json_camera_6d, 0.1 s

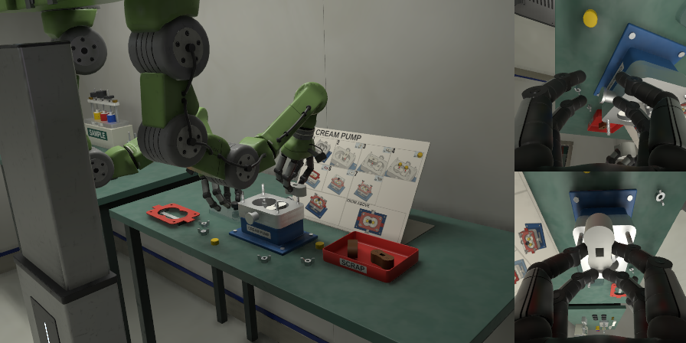R 93 31 1388, -16 84 51, -73 25 -64, 22, tips 18 -19 146, 18 19 146, -18 10 144, -18 -10 144. L -85 87 1431, 38 92 9, 49 -28 82, 35, tips 18 26 147, 18 -26 147, -18 -26 147, -18 26 147. Base. Camera 1465, -7 -96 -29
{"right": {"position": [0.093, 0.031, 1.388], "rotation": [0.664, 0.474, -0.578, -0.731, 0.247, -0.637], "gripper": 0.022, "thumb": [0.018, -0.019, 0.146], "index": [0.018, 0.019, 0.146], "middle": [-0.018, 0.010, 0.144], "ring": [-0.018, -0.010, 0.144]}, "left": {"position": [-0.085, 0.087, 1.431], "rotation": [-0.783, 0.271, 0.559, 0.492, -0.280, 0.824], "gripper": 0.035, "thumb": [0.018, 0.026, 0.147], "index": [0.018, -0.026, 0.147], "middle": [-0.018, -0.026, 0.147], "ring": [-0.018, 0.026, 0.147]}, "base": [0.000, 0.000, 0.000]}

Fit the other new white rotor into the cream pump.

{"right": {"position": [0.058, 0.028, 1.422], "rotation": [0.664, 0.479, -0.574, -0.731, 0.250, -0.635], "gripper": 0.007, "thumb": [0.018, -0.011, 0.143], "index": [0.019, 0.009, 0.143], "middle": [-0.018, 0.008, 0.144], "ring": [-0.017, -0.010, 0.144]}, "left": {"position": [-0.102, 0.126, 1.440], "rotation": [-0.703, 0.237, 0.670, 0.619, -0.261, 0.741], "gripper": 0.035, "thumb": [0.018, 0.025, 0.147], "index": [0.018, -0.025, 0.147], "middle": [-0.018, -0.026, 0.147], "ring": [-0.018, 0.026, 0.147]}, "base": [0.000, 0.000, 0.000]}
